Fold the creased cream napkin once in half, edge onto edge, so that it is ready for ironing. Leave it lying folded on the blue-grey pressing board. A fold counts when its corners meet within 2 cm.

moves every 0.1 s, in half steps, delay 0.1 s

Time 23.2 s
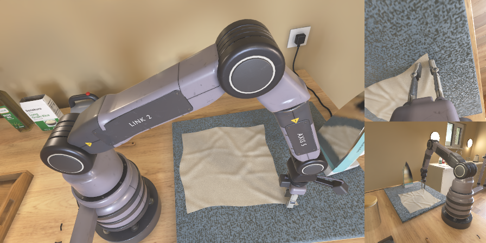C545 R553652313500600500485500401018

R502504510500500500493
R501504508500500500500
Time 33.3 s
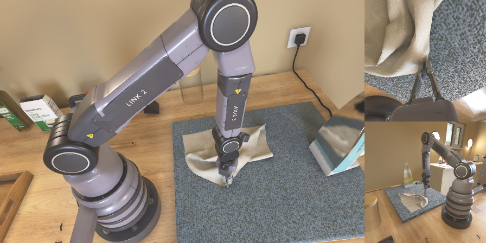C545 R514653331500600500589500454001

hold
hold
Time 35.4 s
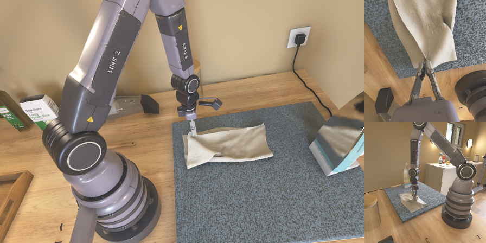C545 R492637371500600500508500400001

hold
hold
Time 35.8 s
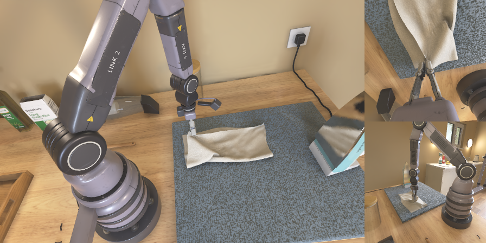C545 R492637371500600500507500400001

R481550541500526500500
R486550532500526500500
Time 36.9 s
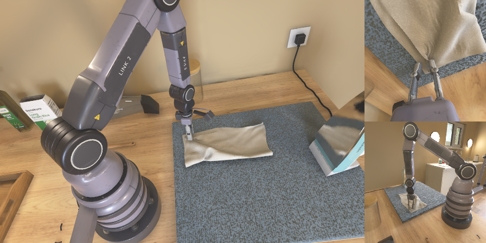C545 R488651380500600500481500402017

R526482493
R550488490
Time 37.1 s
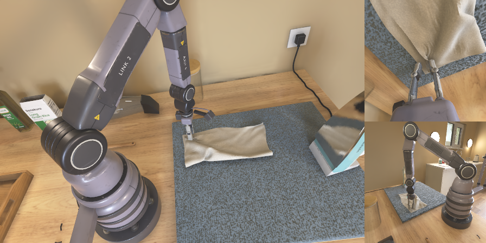C545 R489650379500600500481500402017

R563500487
R543512492
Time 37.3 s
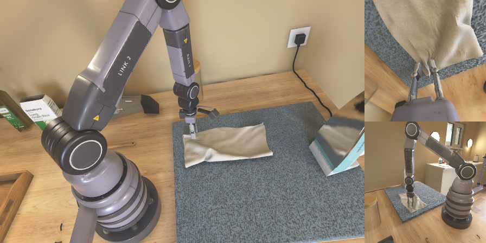C545 R493649378500600500481500402017

R510518503
R473514519
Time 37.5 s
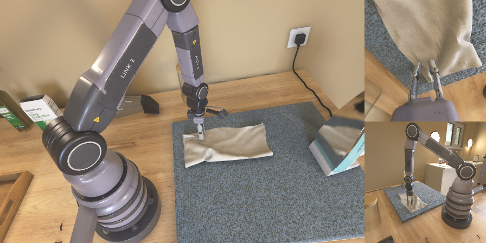C545 R499650377500600500481500402017

R448506537
R432500547
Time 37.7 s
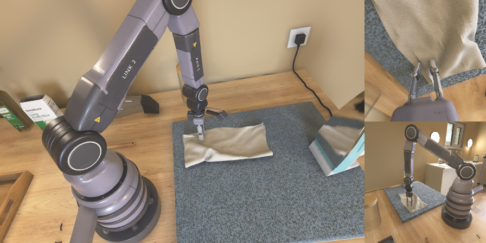C545 R497651379500600500481500402017

R428498549
R444488539
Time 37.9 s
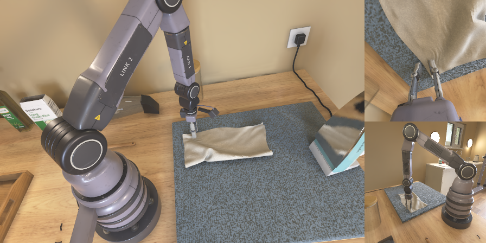C545 R490652384500600500481500402017

R467480527
R487484513
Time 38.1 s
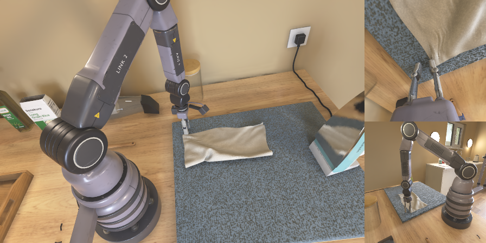C545 R483651388500600500481500402017

R496494505
hold
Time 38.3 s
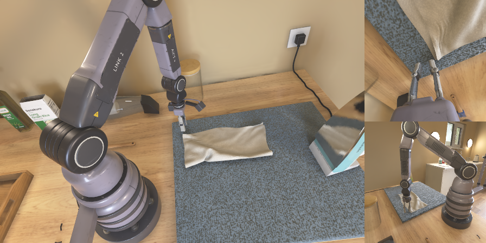C545 R482649390500600500481500402017

hold
hold
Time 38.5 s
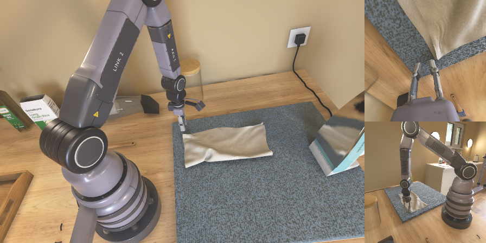C545 R482649390500600500481500402017

hold
R501470498500494500505
R504440498500488500536
R507418495500486500500
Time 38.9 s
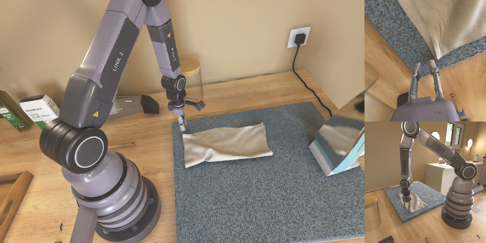C545 R482647390500600500483500401019

R512410492500486500540
R522406487500486500540
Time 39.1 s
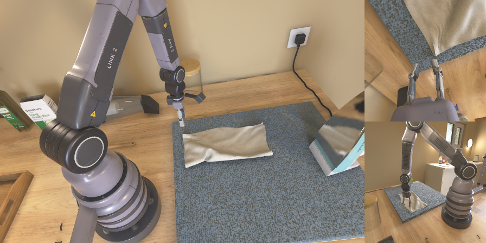C545 R482638390500600500488500401033

R528408482498488499540
R535412477498488499540
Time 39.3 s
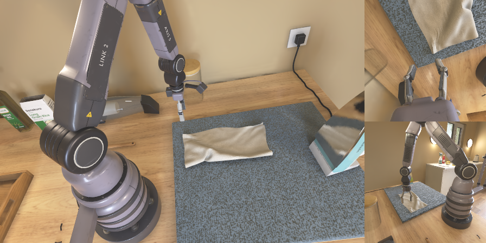C545 R484628388500600501493501400050

R540416474500490500533
R548424467500490500500
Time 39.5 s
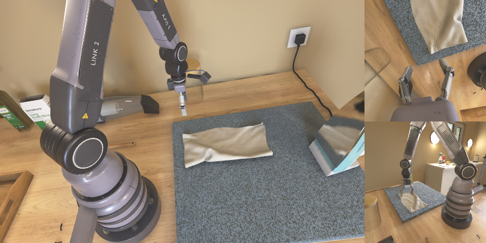C545 R489617385500600500498500400072

R551432467500492500500
R534458479497494500500
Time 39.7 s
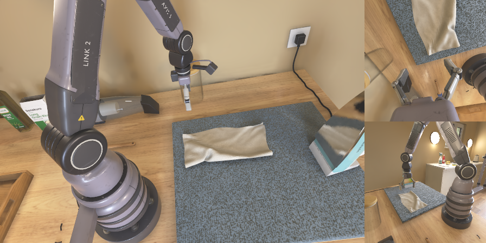C545 R494609382500600501502501400089

R512484492
R501500498500500500500
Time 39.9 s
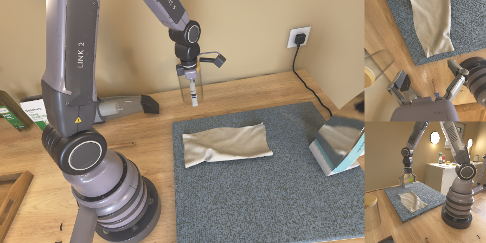C545 R497605380500600500503500400092

hold
hold
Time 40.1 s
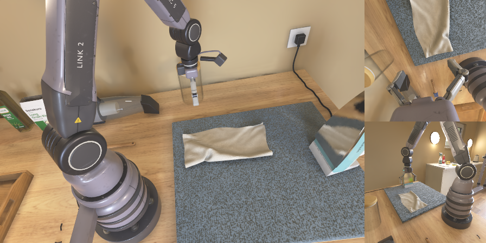C545 R497605380500600500503500400092

hold
hold
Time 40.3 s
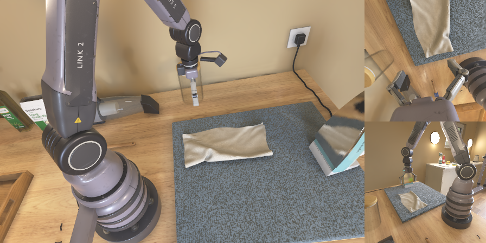C545 R497605380500600500503500400092

hold
hold
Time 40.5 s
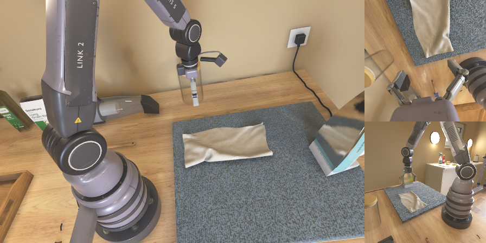C545 R497605380500600500503500400092

hold
hold
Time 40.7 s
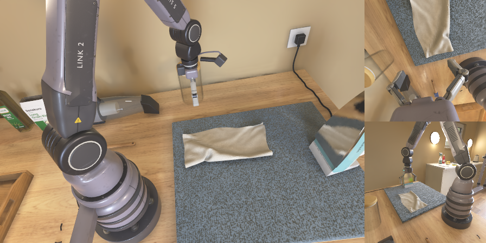C545 R497605380500600500503500400092

hold
hold
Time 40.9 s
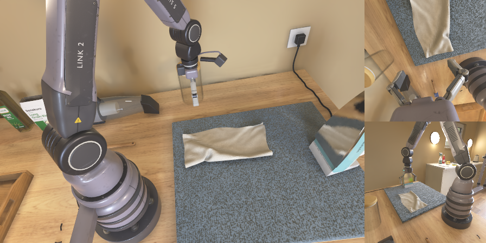C545 R497605380500600500503500400092

done
